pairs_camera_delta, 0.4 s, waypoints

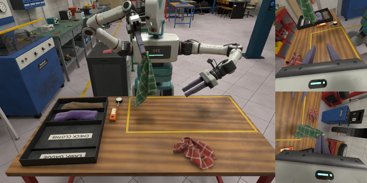R 26 -195 830, 27 94 -22, -2 -22 -98, 2. L 279 3 979, -81 52 28, 1 -46 89, 50. Base. Camera 1535, -2 -85 -53

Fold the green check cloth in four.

R: position x=+0 y=+0 z=+0 grip=+1 | L: position x=+0 y=+0 z=+0 | base forward=+0 left=+0 turn_left=+0.0
